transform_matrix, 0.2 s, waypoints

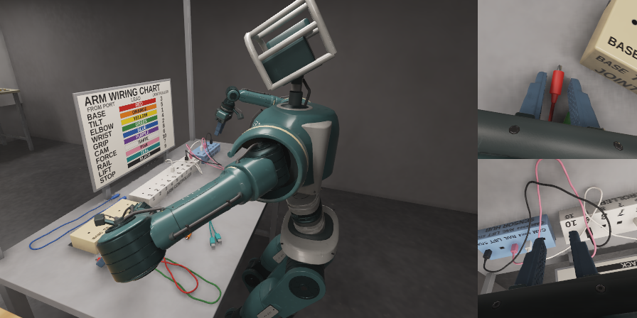R 445 -410 213, 35 0 -94, 0 100 0, 30. L 497 316 16, 62 18 -76, 29 -96 1, 28. Base. Camera -63 753 598, 30 -87 -39, -94 -33 3
right matrix: -0.939 0.001 0.345 0.445 0.002 1.000 0.002 -0.410 -0.345 0.003 -0.939 0.213; gripper: 0.030
left matrix: 0.729 0.289 0.621 0.497 0.224 -0.957 0.183 0.316 0.647 0.006 -0.763 0.016; gripper: 0.028
base: 0.000 0.000 0.000

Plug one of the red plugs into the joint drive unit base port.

right matrix: -0.939 0.000 0.345 0.445 0.000 1.000 0.001 -0.410 -0.345 0.001 -0.939 0.213
left matrix: 0.729 0.290 0.620 0.497 0.225 -0.957 0.183 0.315 0.646 0.006 -0.763 0.016; gripper: 0.000
